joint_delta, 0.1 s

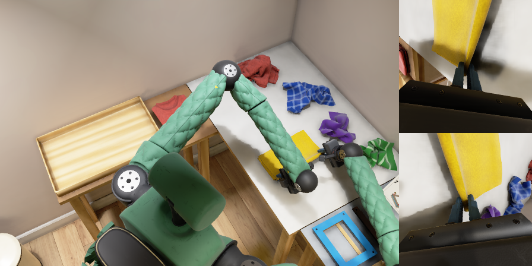R joints 69 46 -76 102 88 -56 -112, 817 -105 32, 18 58 -79, 24 76 61, 13. L joints 102 8 -117 112 -93 100 -95, 599 -41 32, 18 58 -79, -23 -76 -61, 9. Torso joints 590. Base. Camera -243 -414 1620, 41 41 -82, 67 -74 -4

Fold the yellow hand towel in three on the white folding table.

R495503502500502506495494 L498495498497501503502497 B500500500
